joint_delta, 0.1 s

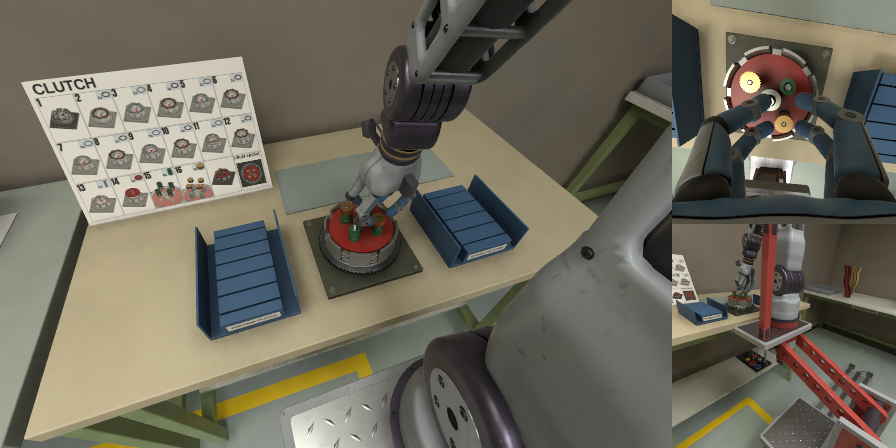R joints 7 -1 145 8 24 68, 620 -27 984, 22 3 -98, 14 -99 0, 25, tips 18 -21 146, 18 20 146, -18 21 146, -18 -21 146. Torso joints 406. Base. Head -19 49. Camera 287 165 1374, 62 -21 -76, -32 -95 0

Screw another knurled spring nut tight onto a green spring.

R526507492594530194500t500500500i500500500m500500500r500500500 B500500500
